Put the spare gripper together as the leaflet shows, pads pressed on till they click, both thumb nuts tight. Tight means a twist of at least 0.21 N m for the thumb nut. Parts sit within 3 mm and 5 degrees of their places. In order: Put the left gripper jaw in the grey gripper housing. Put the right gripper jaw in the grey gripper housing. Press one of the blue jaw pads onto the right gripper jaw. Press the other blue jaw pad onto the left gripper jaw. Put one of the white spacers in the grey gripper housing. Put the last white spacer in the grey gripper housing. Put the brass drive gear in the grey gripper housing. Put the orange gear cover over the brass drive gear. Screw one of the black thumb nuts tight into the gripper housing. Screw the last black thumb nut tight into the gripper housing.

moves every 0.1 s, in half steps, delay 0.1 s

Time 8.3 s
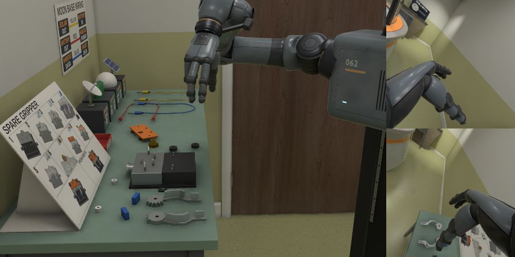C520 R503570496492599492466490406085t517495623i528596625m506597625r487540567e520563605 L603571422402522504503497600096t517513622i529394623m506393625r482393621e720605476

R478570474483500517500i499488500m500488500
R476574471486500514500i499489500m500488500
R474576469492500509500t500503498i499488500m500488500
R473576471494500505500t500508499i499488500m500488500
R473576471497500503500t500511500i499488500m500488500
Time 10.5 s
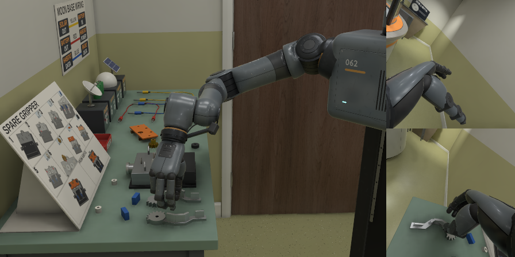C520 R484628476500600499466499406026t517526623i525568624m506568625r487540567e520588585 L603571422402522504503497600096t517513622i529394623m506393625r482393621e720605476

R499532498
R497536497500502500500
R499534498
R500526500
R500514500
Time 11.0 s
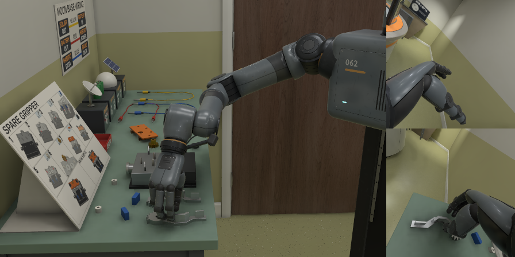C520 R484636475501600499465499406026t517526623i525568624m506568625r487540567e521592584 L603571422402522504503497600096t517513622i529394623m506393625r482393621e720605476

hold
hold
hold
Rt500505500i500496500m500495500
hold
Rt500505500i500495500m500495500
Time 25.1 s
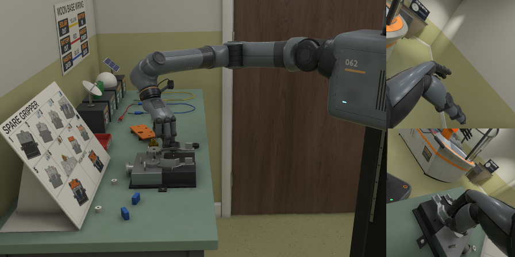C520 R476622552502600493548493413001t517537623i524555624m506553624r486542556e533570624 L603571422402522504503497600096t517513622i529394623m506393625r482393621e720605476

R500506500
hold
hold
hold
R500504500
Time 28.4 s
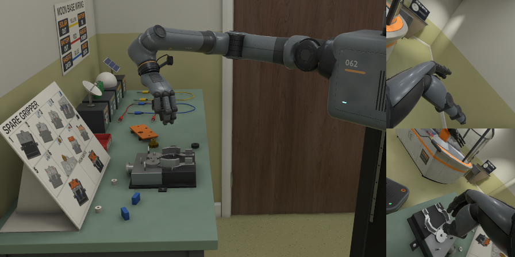C520 R475602552502600492547492412028t517525623i526569625m506569625r487540567e533562624 L603571422402522504503497600096t517513622i529394623m506393625r482393621e720605476

R502502499505504496500
R502506499509508495500
R503508497513512494500e495504497
R503508497519516492500e492508494
R506510498522520489500e492512491
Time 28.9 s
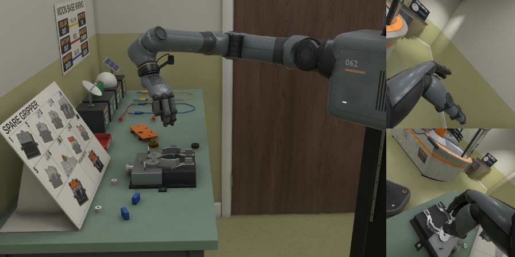C520 R476603552506600500540497408028t517525623i526569625m506569625r487540567e532562623 L603571422402522504503497600096t517513622i529394623m506393625r482393621e720605476

R506512495527524488500e491508489
R505512491531530490500e490506488
R504508489534536490500e487510482
R504508486535540492500e486512480 Le501496502
R502506480536544496500e486506480
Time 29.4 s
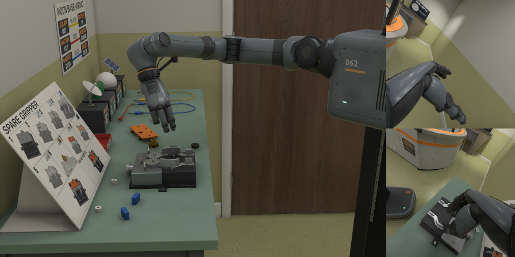C520 R478606551521595523514520403028t517525623i526569625m506569625r487540567e529565620 L603570422402522504503497600096t517513622i529394623m506393625r482393621e720605476

R501506476537548498500e485512476
R498500470535552502500e485506476
R500498466535554507500e483506470
R498496463532558513500 Le500500500
R495490457528560518500
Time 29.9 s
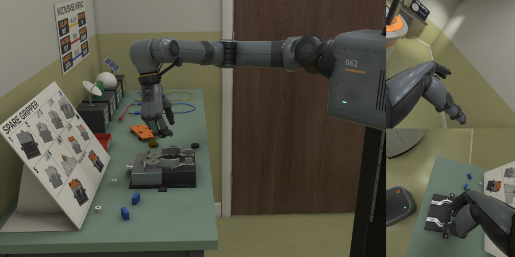C520 R478606544536584540471551419028t517525623i526569625m506569625r487540567e525568613 L603570422402522504503497600096t517513622i529394623m506393625r482393621e720605476

R493488454525562524500
R490482451519562529500
R492480450513560531500e485496466
R490476448508560532500e486490467
R489472449503556534500e487490469
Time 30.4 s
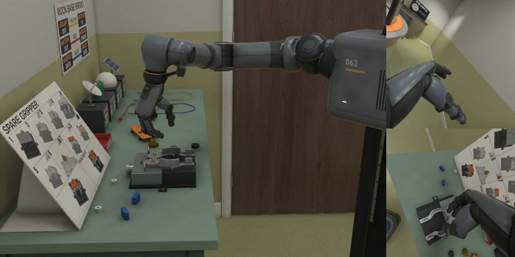C520 R476602531538586533423549461028t517525623i526569625m506569625r487540567e520568604 L603571422402522504503497600096t517513622i529394623m506393625r482393621e720605476

R490470451498552535500e490494472
R491466452493548535500e489494468
R494466455490544535500e491490474
R495466460489540533500e492490475
R496466464487534529500e494492477
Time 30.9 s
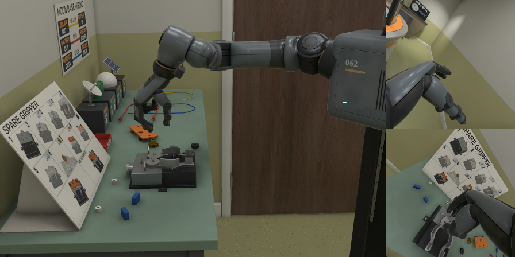C520 R473594517520597515402520501028t517525623i526569625m506569625r487540567e517565595 L603571422402522504503497600096t517513622i529394623m506393625r482393621e720605476

R497468469488528526500e496492483
R497476474487522522500e497494487
R499480480490516516500e497496487
R500484487493512511500e498494491
R501490492495508507500
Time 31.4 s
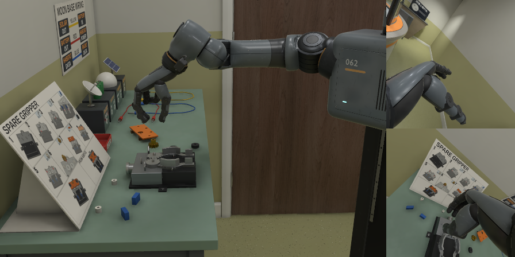C520 R472587510502600502402502522028t517525623i526569625m506569625r487540567e516564590 L603571422402522504503497600096t517513622i529394623m506393625r482393621e720605476

hold
hold
hold
R489526496
R480554491
R473580486501500502500
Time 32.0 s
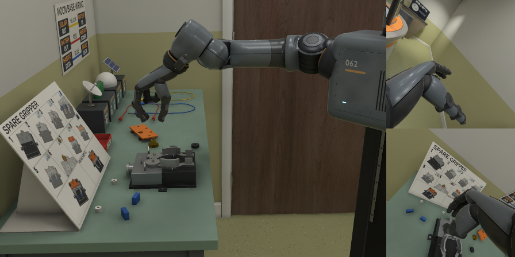C520 R471588509500600500403500524028t517525623i526569625m506569625r487540567e515564589 L604571422402521504503497600096t517513622i529394623m506393625r482393621e720605476

R467594483
R467600483498500501500
R466600484e503534485
R467598486498502501500e504532483
R473592486e505532481
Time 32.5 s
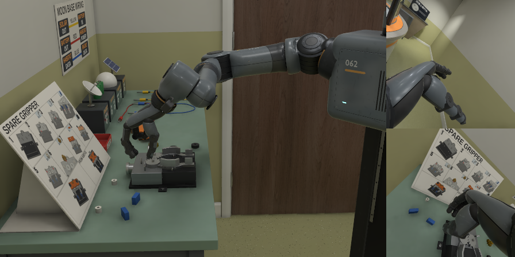C520 R462612504500600500403500524028t517525623i526569625m506569625r487540567e516573585 L603571422402522504503497600096t517513622i529394623m506393625r482393621e720605476

R482580491
R492562496
R497534500
hold
hold
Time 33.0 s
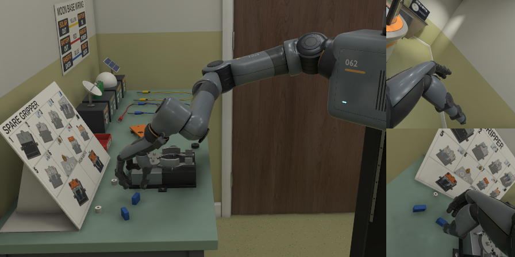C520 R458631502500600500403500525028t517525623i526569625m506569625r487540567e517580582 L603571422402522504503497600096t517513622i529394623m506393625r482393621e720605476

hold
R499508498
R499518498497500500500
R500528497
R499532498
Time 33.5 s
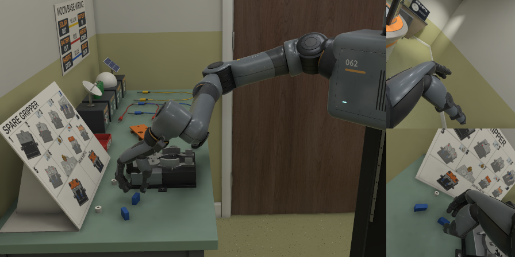C520 R458633502500600499403500525028t517525623i526569625m506569625r487540567e517581582 L603571422402522504503497600096t517513622i529394623m506393625r482393621e720605476

R499532498
R500524500
hold
R500502500
R500500500
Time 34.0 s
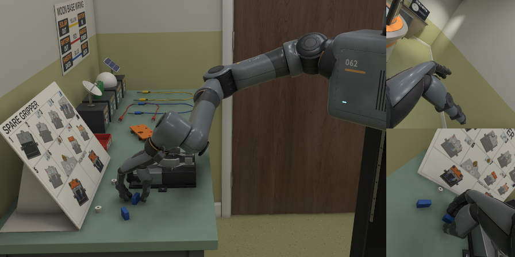C520 R458639502500600499403500525028t517525623i526569625m506569625r487540567e518584581 L603571422402522504503497600096t517513622i529394623m506393625r482393621e720605476

hold
Rt500501501i500497500m500497500
Rt500504501i500495500m500494500
Rt500504500
Rt500505500i500495500m500494500
Rt500505500i500495500m500494500
Ri500495500m500494500
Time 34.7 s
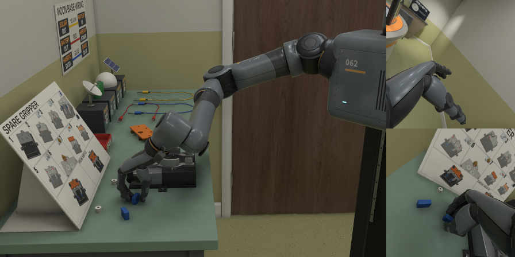C520 R458639502500600499403500525018t517529624i525564625m506563625r487540567e518584581 L603571422402522504503497600096t517513622i529394623m506393625r482393621e720605476

Rt500505500i500495500m500494500
Rt500505500i500495500m500494500
Rt500501500i499495500m500499500
Rt500506498i500498499m500497498
Rt501511496i500496498m500495497r500500497
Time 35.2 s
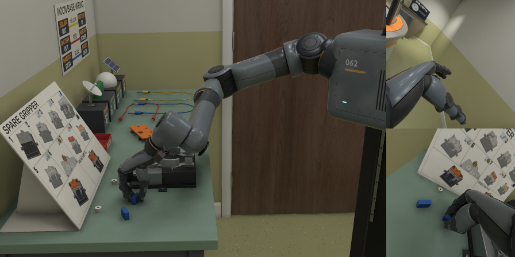C520 R458639502500600498403500525009t517532625i524558625m506557626r487540567e518584581 L603571422402521504503497600096t517513622i529394623m506393625r482393621e720605476

Rt502516494i500495497m500493496
R500498500t502514496r500500497
R500482500t501514496i499493498m500493497r500500497
R503462503500496500500t501513496r500500497
R514440520500476500500r500500497e495464551
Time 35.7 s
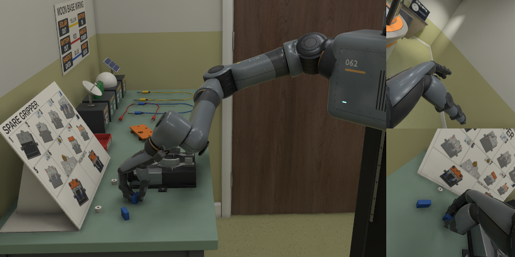C520 R458638502500600499403500525007t517534623i525559624m506556625r487540563e518583581 L603571422402522504503497600096t517513622i529394623m506393625r482393621e720605476

R529428541500456500500e501446588
R539436556500442500500r500500497e515438615
R544452562500434500500e529432619
R545466564500430497500e540420613
R547474562500430497500r500501498e551406601 Le500500500
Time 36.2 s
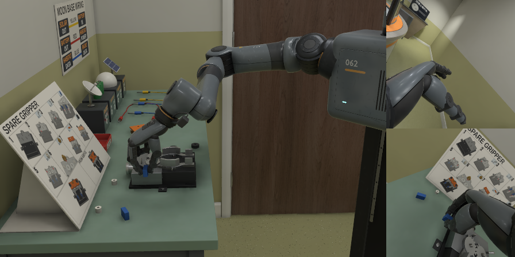C520 R465622512499600499401499485007t517534623i525558625m506556625r487540559e520570604 L603571422402521504503497600096t517513622i529394623m506393625r482393621e720605476

R547482562500430497500
R547488562499430498500
R548496564500430497500m500492496r500502499
R544496562500432497500
R537494557499438498500
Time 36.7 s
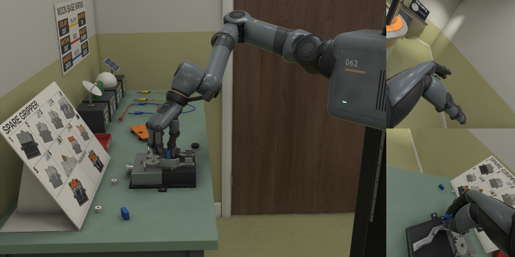C520 R479618531500600500436500424007t517534623i525558625m506556625r486542556e538540625 L603571422402521504503497600096t517513622i529394623m506393625r482393621e720605476

R535496551499444498500
R534496550499446498500
R534494550500444497500
R534498547499446498500
R529510535497456497500
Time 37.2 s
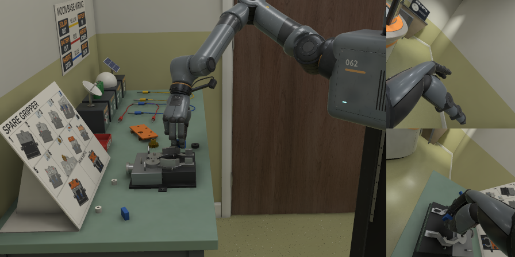C520 R488617543499600499477499403007t517534623i525558625m506556625r486543556e545531627 L603571422402521504503497600096t517513622i529394623m506393625r482393621e720605476

R521520525499468498500
R510518512500484497500
R502508506
hold
hold
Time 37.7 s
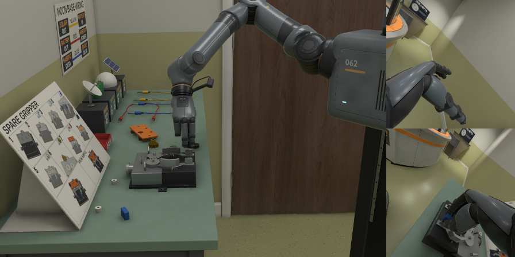C520 R492620549501600498501498400007t517534623i525558625m506556625r486543556e546532627 L603571422402522504503497600096t517513622i529394623m506393625r482393621e720605476

R501504504500490500500
R501508504497482500500
R500508503
R500506503
R501506502500500500500
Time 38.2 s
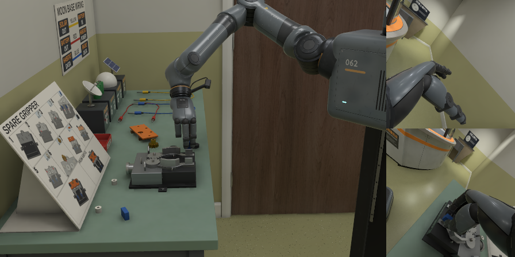C520 R492621550501600497509497400007t517534623i525558625m506556625r486543556e545533627 L603571422402522504503497600096t517513622i529394623m506393625r482393621e720605476

R502506499
R500506500
R498506501
hold
hold
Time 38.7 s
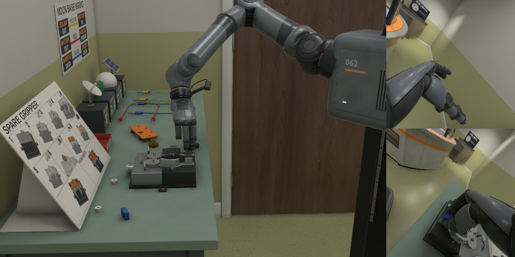C520 R492623550501600497509497400007t517534623i524558625m506556625r486543556e544533627 L603571422402522504503497600096t517513622i529394623m506393625r482393621e720605476

R500502500
hold
R500502500t502517494i499491496m500491496r500500501
R502506499500502500500t503527489i499486494m500487493r500499501
R500512497500504500500t504532485i499483492m500484491
